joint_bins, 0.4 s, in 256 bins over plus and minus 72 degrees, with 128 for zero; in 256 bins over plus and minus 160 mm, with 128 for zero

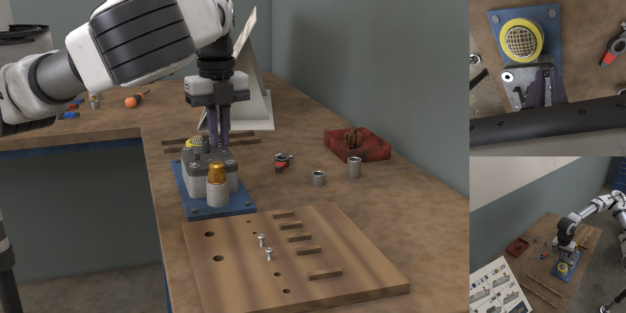R joints 62 108 -79 133 -69 86 -25, 573 48 78, 0 0 -100, 99 13 0, 10. Torso joints 479. Base. Camera 400 -822 383, 21 91 -36, 97 -24 -3

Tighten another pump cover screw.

128 128 128 128 129 128 209 0 126 128 128 128
